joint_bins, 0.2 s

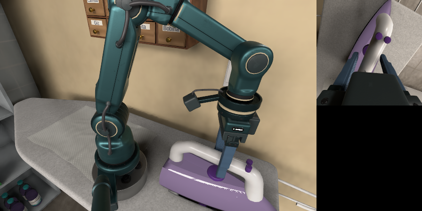R joints 17 11 108 0 62 10, 223 -108 1000, 0 0 -100, -45 -89 0, 51. Camera 23 -314 1307, 22 81 -54, 97 -26 0

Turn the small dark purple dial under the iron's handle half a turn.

128 133 136 128 115 128 163
